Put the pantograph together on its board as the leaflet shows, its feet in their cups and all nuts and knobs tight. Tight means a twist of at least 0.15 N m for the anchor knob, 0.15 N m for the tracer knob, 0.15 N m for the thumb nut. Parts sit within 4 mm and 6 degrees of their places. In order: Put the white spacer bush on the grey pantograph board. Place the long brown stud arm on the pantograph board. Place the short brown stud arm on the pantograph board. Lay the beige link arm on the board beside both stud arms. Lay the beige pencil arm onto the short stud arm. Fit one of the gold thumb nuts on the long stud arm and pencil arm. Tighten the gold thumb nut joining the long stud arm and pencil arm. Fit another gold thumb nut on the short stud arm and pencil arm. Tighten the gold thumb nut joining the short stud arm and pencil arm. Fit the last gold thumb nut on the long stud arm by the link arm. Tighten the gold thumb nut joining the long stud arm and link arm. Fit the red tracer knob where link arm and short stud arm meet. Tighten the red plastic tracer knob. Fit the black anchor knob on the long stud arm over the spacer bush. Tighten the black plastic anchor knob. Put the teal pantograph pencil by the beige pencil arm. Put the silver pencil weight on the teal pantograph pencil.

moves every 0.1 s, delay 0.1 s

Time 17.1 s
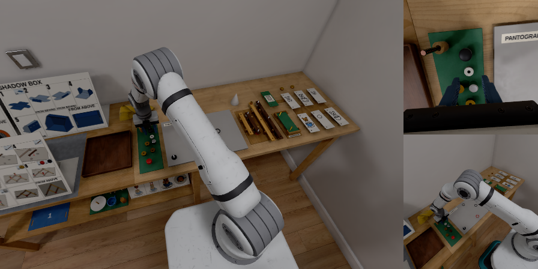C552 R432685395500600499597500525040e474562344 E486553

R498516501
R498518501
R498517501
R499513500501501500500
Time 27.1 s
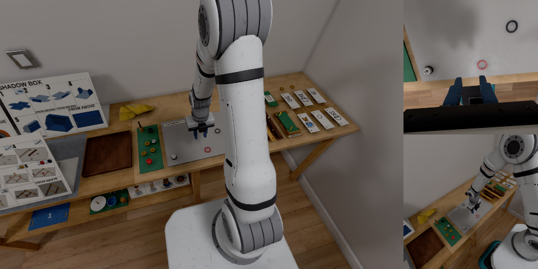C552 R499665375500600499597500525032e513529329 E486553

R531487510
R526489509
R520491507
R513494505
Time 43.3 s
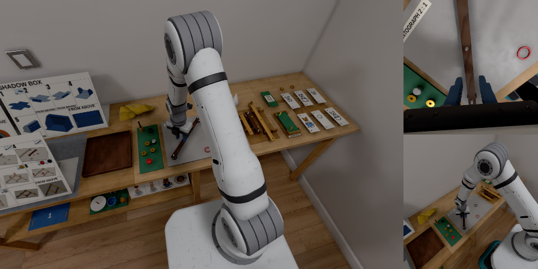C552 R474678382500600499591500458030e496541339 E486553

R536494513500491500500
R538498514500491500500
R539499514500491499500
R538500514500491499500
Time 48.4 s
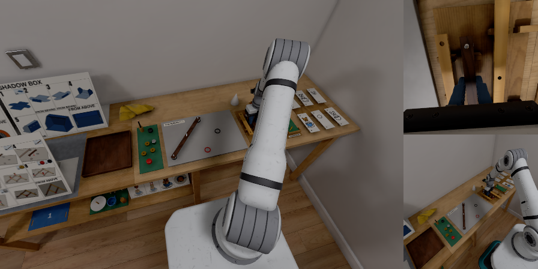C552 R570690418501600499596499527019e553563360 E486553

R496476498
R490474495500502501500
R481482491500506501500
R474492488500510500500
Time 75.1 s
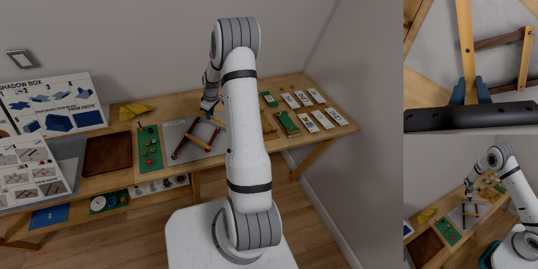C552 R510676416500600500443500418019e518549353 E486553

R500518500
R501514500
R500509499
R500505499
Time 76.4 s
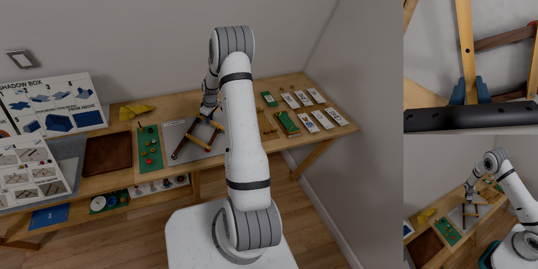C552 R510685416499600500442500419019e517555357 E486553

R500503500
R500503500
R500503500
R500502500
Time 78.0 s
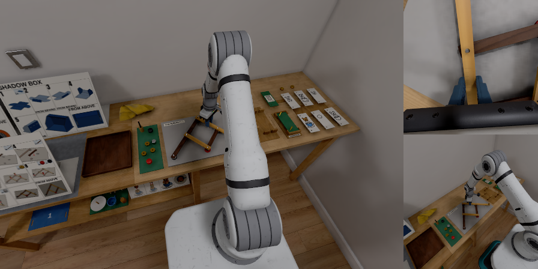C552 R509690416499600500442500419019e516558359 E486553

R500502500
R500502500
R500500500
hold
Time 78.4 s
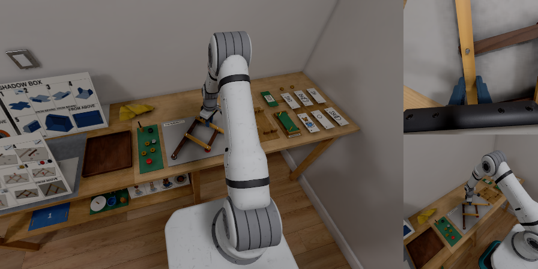C552 R510691416499600500442500419019e517559360 E486553

hold
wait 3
R500500499500500500516
hold
hold
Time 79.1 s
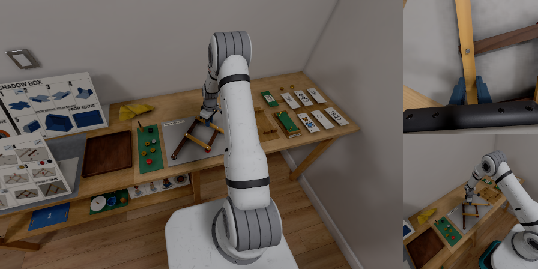C552 R510691416499600500442500419021e517559360 E486553

hold
hold
hold
R500496500
R500491500
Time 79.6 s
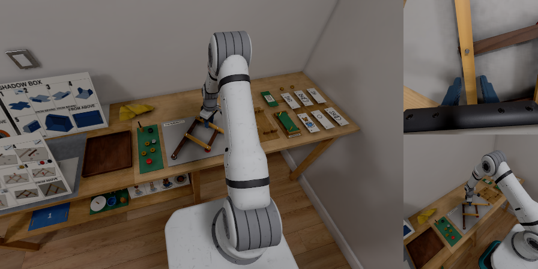C552 R510691416499600500442500419035e517559360 E486553

R500484500
R499478499
R498470498
R494466497500499500500
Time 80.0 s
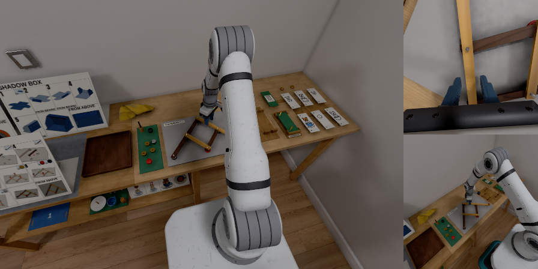C552 R509683415499600500442500419035e517555357 E486553

R483473493500495500500
R472484489500491500500
R465494487499488500500
R464498487499486500500
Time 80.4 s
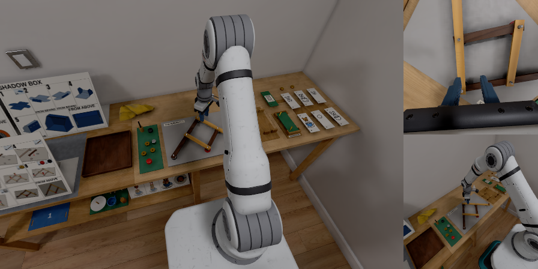C552 R501673412499600501450500414035e514547351 E486553

R464500487500486500500
R463499486500486500500
R463499486500486500500
R463499486500485500500
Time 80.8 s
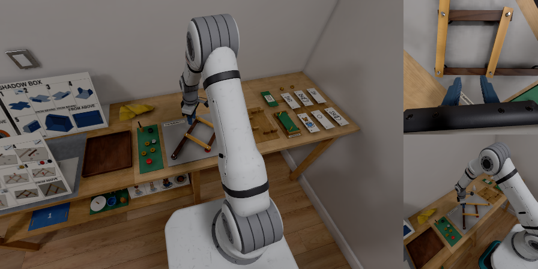C552 R485673406500600500469500405035e505546347 E486553

R463500486500485500500
R463500487500486501500
R463500487500486501500
R464500487500486500500
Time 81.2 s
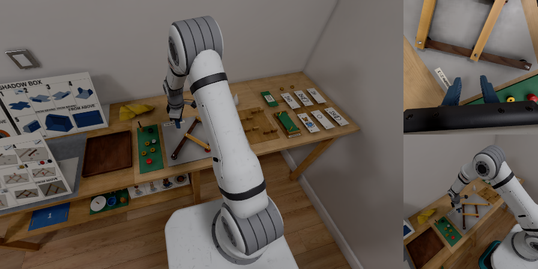C552 R469673401499600500490500401035e496546344 E486553

R463500486499486500500
R463500486499486500500
R463500487500486501500
R463500487500486501500
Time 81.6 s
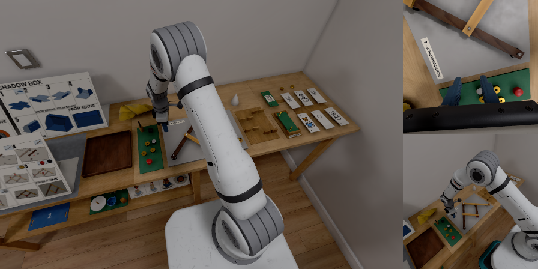C552 R453673394500600499511499401035e488547341 E486553

R463499486500486500500
R464500486500486500500
R464502487500487500500
R466506487500490500500
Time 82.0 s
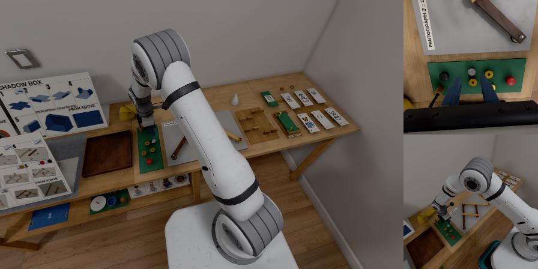C552 R437673389500600499531500405035e479549337 E486553

R474517490500494501500
R484527494500498501500
R494529498
R498524500
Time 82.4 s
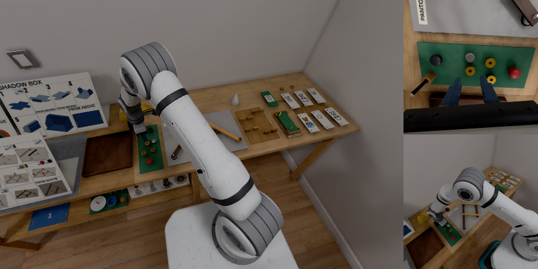C552 R427681385500600499538499408035e472556337 E486553

R500516500
R501509500
R501504500
hold
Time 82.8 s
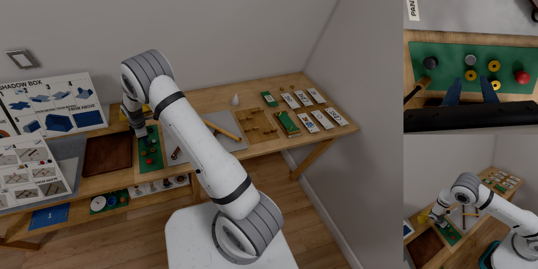C552 R427688385500600499538500408035e469561339 E486553

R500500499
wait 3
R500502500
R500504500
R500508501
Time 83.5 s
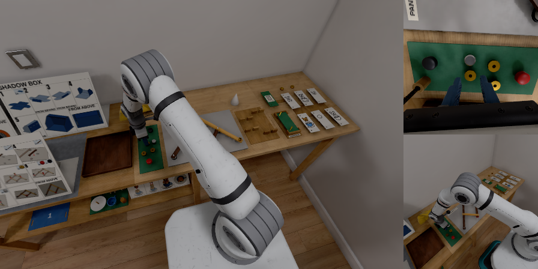C552 R427688385499600499538500408035e469561339 E486553

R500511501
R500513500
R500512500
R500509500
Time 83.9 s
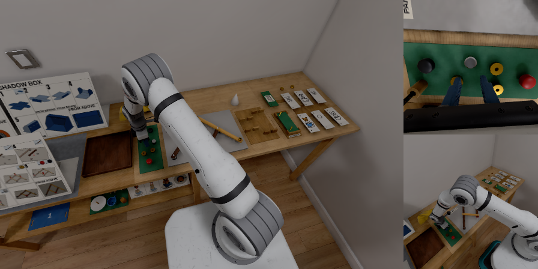C552 R427693385500600499538499408035e468564340 E486553

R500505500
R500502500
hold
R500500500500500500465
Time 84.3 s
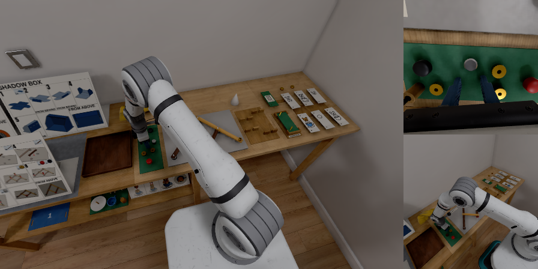C552 R427695385499600499538500408035e467566341 E486553

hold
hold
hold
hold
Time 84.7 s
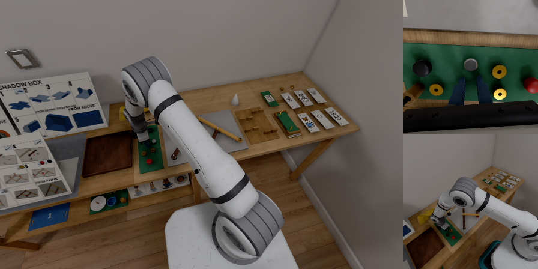C552 R427695385500600499538500408015e467566341 E486553

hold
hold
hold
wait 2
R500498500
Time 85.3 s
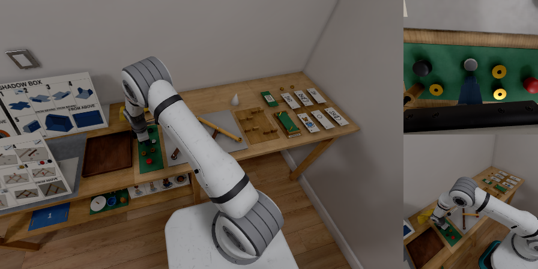C552 R427695385500600499538500408000e467566341 E486553

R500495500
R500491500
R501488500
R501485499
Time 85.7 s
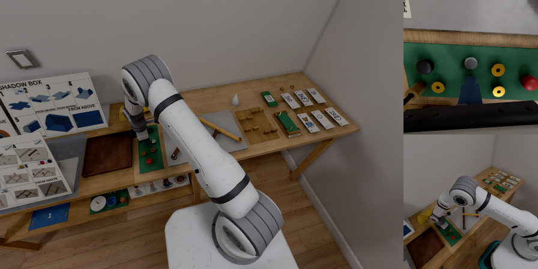C552 R427693385499600499538500408000e468565341 E486553

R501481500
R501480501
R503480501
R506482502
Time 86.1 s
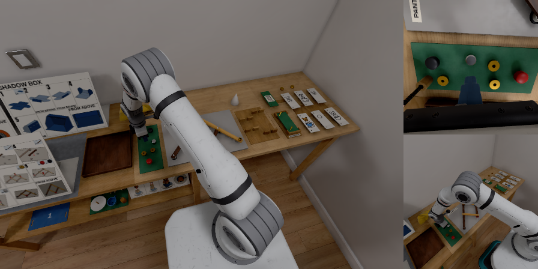C552 R427685386499600499538500408000e470560339 E486553

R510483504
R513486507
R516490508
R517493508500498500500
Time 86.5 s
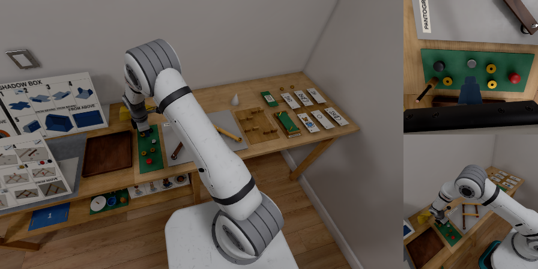C552 R432678388499600499538500408000e474555338 E486553

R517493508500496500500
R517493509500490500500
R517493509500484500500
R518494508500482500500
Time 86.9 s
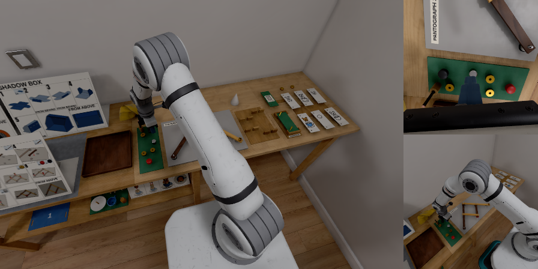C552 R439676391499600499548500412000e479552339 E486553

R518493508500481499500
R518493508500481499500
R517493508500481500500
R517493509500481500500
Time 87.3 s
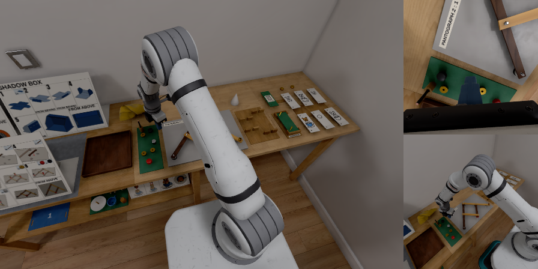C552 R446673394500600499570499429000e483549340 E486553

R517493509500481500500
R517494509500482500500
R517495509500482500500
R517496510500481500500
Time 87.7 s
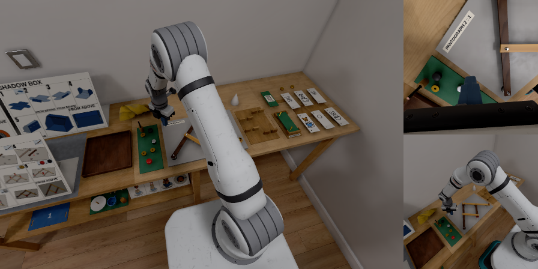C552 R454670398500600499587500451000e488547341 E486553

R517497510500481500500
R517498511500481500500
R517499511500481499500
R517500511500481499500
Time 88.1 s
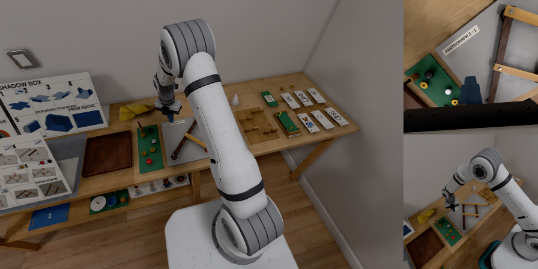C552 R461669402500600499597500478000e492547343 E486553

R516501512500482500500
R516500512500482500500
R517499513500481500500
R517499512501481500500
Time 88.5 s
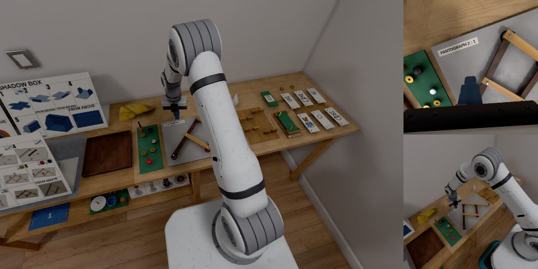C552 R468669407501600499600500505000e496548346 E486553

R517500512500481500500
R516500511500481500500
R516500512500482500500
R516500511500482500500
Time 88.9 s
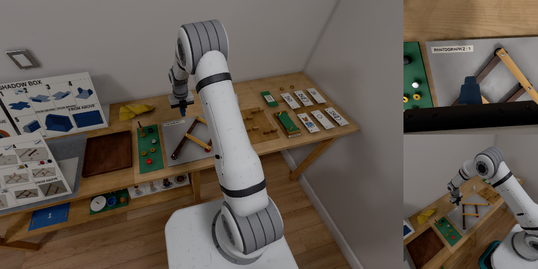C552 R475669412500600499594500533000e500549348 E486553

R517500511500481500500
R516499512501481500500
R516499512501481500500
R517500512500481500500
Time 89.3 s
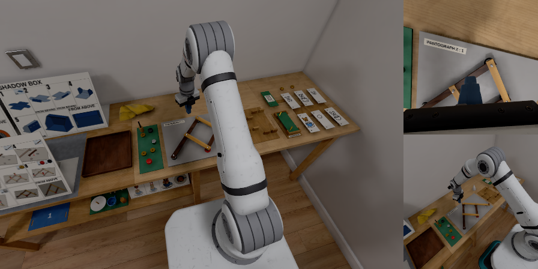C552 R482669417500600500582500558000e504550351 E486553

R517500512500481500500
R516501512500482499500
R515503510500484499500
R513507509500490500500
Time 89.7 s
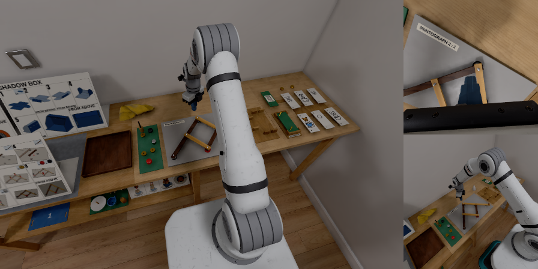C552 R490670422501600500563500578000e507552354 E486553

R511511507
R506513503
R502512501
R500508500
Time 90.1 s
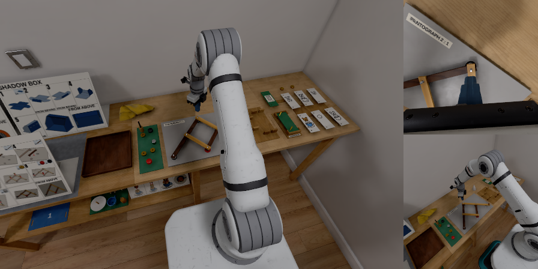C552 R493674424501600500558500582000e509556356 E486553

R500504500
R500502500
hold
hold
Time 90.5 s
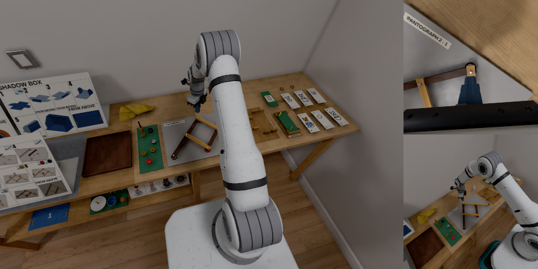C552 R493676425501600500558500581000e509557358 E486553

R500499500
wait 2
R497499498500501500538
R493498496500502500500
R486497494500504500500
R481496491500506500500
